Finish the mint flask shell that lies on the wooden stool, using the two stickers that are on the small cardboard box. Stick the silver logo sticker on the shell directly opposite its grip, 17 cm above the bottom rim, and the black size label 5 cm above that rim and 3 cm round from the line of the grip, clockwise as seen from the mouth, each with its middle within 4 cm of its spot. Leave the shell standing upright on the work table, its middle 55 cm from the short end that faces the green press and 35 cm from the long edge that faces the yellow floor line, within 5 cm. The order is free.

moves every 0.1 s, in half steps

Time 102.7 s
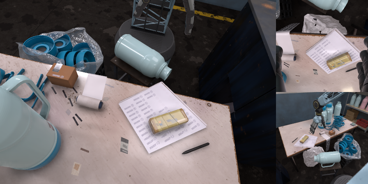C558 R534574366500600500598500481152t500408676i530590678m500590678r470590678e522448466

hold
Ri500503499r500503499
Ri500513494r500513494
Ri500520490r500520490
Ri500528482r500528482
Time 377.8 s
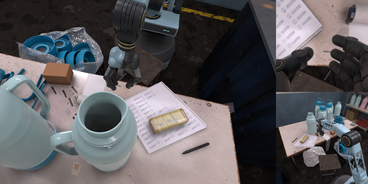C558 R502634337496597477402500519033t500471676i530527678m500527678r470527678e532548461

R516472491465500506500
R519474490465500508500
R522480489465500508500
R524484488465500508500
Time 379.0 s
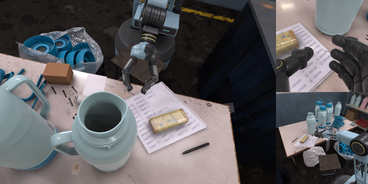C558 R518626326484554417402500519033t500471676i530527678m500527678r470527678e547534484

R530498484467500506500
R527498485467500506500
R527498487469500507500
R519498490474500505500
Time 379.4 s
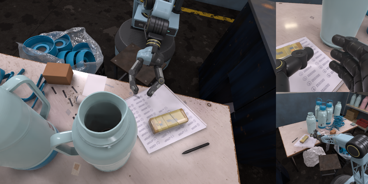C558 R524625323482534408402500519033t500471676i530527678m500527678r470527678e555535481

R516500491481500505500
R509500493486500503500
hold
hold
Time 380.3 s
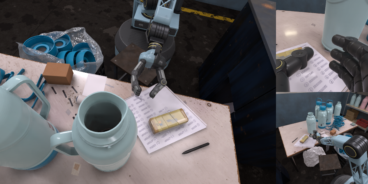C558 R526625322482526405402496518033t500471676i530527678m500527678r470527678e557537478

R502500501504492527500
R500498500508490535500
R500498500508490540500
R500500500507490542500e509502499
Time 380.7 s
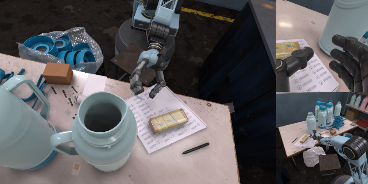C558 R526625322482526405405470510033t500471676i530527678m500527678r470527678e560537478

R500500500507488542500
R498500499508488540500e502500501
R500500500510488540500e500500500
R500500500509490542500e497498501
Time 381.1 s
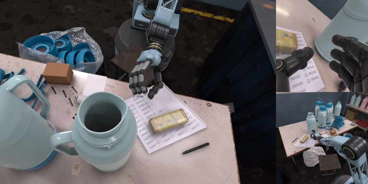C558 R526625322482526405418442500033t500471676i530527678m500527678r470527678e561537477

R500498500507490542500
R500500500506490539500e503500499
R502500501508490535500
R500500500507492531500e493498502
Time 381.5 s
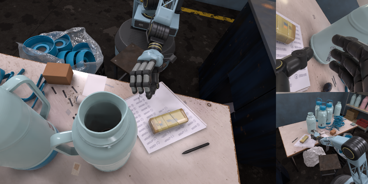C558 R526625322482526405438422491033t500471676i530527678m500527678r470527678e561537477

R502500501506492524500
R497500501502496516500
R500498500501498509500
hold
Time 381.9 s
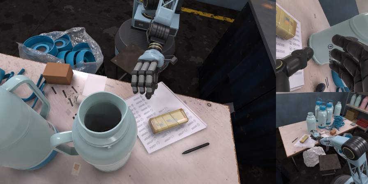C558 R526625322482526405447416488033t500471676i530527678m500527678r470527678e561537477

hold
hold
hold
R499502502508496501500
R500506504516494502500
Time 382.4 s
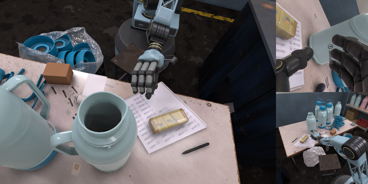C558 R526625322483528405447416485033t500471676i530527678m500527678r470527678e560537478

R497506507525492501500
R501508509530490501500
R496506509527490502500
R500504506521492502500
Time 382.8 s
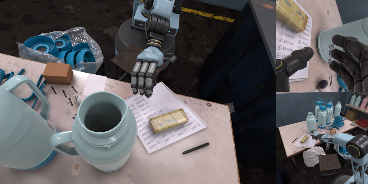C558 R526627324487542410449419469033t500471676i530527678m500528678r470527678e553535481

R499506504519494501500
R500504504517494500500
R498504506516494502500
R499504504516494502500
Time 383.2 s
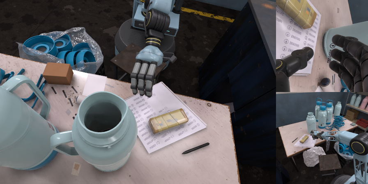C558 R526628325490553416452423457033t500471676i530527678m500528678r470527678e545534483

R499504502517494500500
R499504504515496500500
R500504504514494501500
R500508504523492503500
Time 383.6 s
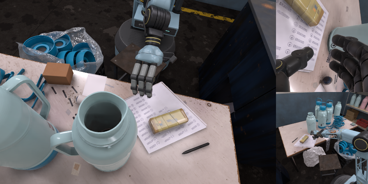C558 R526629326493563423455429446033t500471676i530527678m500527678r470527678e536535483

R495508507532490502500
R499510508536488501500
R499510508535486503500
R502512507537486504500
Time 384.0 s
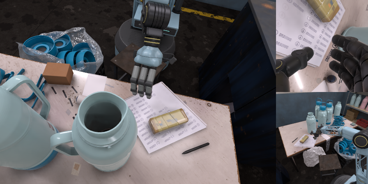C558 R525632328497580440462443427033t500471676i530527678m500528678r470528678e527538479

R502512507538488502500
R500512506538488502500
R500514506535488503500
R500514504535488503500
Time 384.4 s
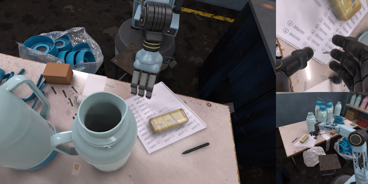C558 R525634330499593462471464412033t500471676i530527678m500528678r470528678e523545469

R500514504535488503500
R500512504533490504500
R500510504529492503500
R501510503523492503500
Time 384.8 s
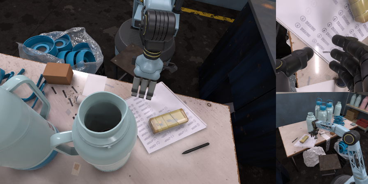C558 R525636332499599484478484404033t500471676i530527678m500528678r470528678e522553458

R499508502516494502500
hold
R502502501
hold
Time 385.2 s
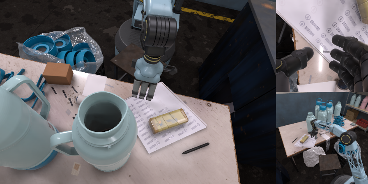C558 R525637333499600491481491402033t500471676i530527678m500528678r470528678e523556454

hold
hold
hold
hold
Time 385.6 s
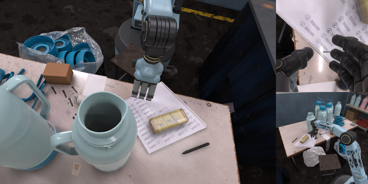C558 R525638333499600491481491402033t500471676i530527678m500528678r470528678e523556454

hold
hold
Rt500493503i500510502m500506502r500510503
Rt500476506i500531506m500525505r500532506
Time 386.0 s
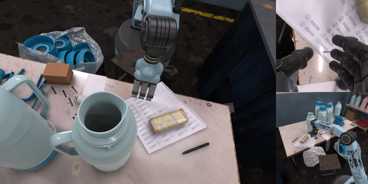C558 R525638333499600491481491402035t500470676i530529679m500528679r470529679e523556454

Rt500456505i500565498m500546503r500564498
Rt500445499i500577484m500552499r500576483
Rt500454495i500559480m500537496r500558480
Rt500473494m500523495r500532484
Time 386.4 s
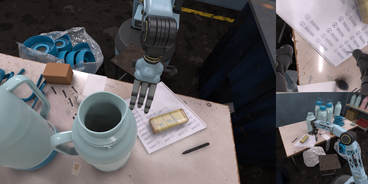C558 R525638333499600491481491402137t500420681i530605671m500580681r470604671e523556454

Rt500487495i500516489r500516489
Ri500512490r500511492
Rt500497498r500509493
Rr500506495
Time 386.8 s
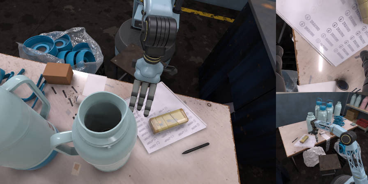C558 R525638333499600491481491402152t500408676i530622659m500590678r470622659e523556454

hold
Rt500502500m500498500
Rt500506500m500495500
Rt500509500m500492500
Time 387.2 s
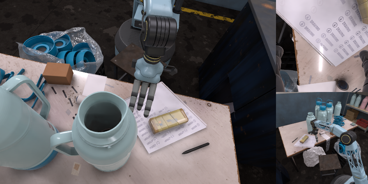C558 R525638333499600491481491402152t500410676i530624657m500588679r470625657e523556454

Rt500510500m500490500
Rt500511500m500489500
Rt500509500m500489500
Rt500507500m500490500
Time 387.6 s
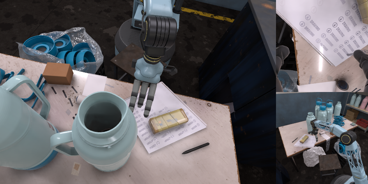C558 R525638333499600491481491402129t500422676i530625657m500575679r470625657e523556454

Rt500506499m500490499
Rt500506499m500490499
Rt500507500m500489500
Rt500508500m500489500
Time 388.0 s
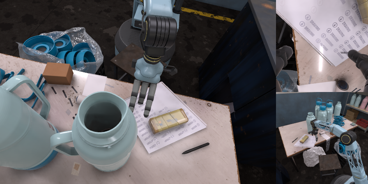C558 R525638333499600491481491402110t500429676i530625657m500563678r470625657e523556454

Rt500508500m500489500
Rt500509500m500488500
Rt500509500m500488497
Rt500509500m500488491
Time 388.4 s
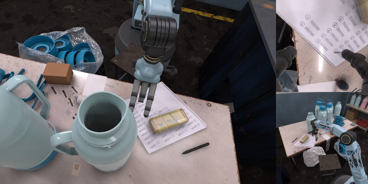C558 R525638333499600491481491402091t500437676i530625657m500551678r470625657e523556454

Rt500509500m500488487
Rt500509500m500490485
Rt500509499m500490490
Rt500510495m500490495
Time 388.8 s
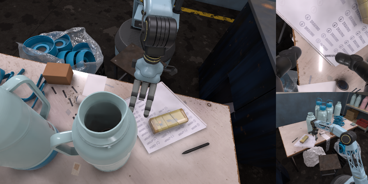C558 R525638333499600491481491402063t500447676i530625657m500534662r470625657e523556454

Rt500511490m500492499
Rt500511485m500497499
Rt500511486m500497500
Rt500510491
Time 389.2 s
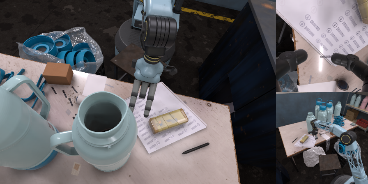C558 R525638333499600491481491402043t500460665i530625657m500527660r470625657e523556454

Rt500508496
Rt500507499
Rt500494504m500499499
Rt500501500i500497503m500494497r500497503
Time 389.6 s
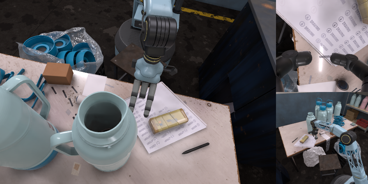C558 R525638333499600491481491402033t500469658i530625657m500525660r470625657e523556454

Rt500503500i500501500m500500499r500501500
Rm500501501
Rt500504499i500501499r500501499
Rm500502501
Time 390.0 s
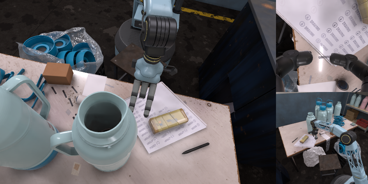C558 R525638333499600491481491402030t500471658i530625657m500525660r470624657e523556454

hold
Rr500502498
Rr500503497
hold
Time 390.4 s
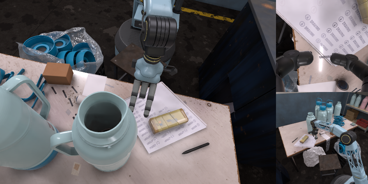C558 R525638333499600491481491402030t500472658i530624657m500526660r470622659e523556454

hold
hold
hold
hold
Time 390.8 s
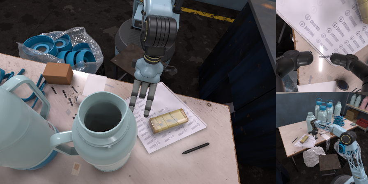C558 R525638333499600491481491402030t500472658i530624657m500526660r470622659e523556454

hold
hold
hold
hold
